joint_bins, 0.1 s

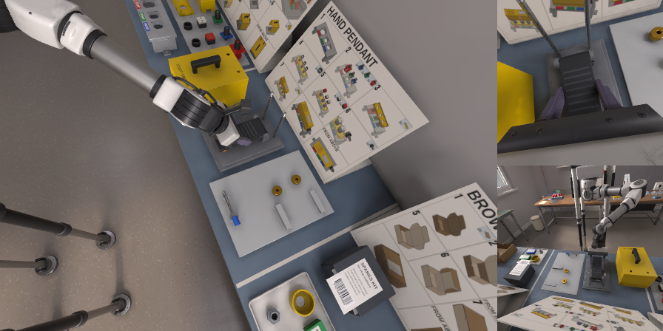R joints -69 98 109 116 130 48 -69, 797 103 54, 62 1 -78, 3 -100 1, 57. Torso joints 640. Base. Camera 586 -208 652, 28 32 -91, 90 -41 14

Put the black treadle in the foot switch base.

128 128 128 128 129 128 128 161 128 128 128 128
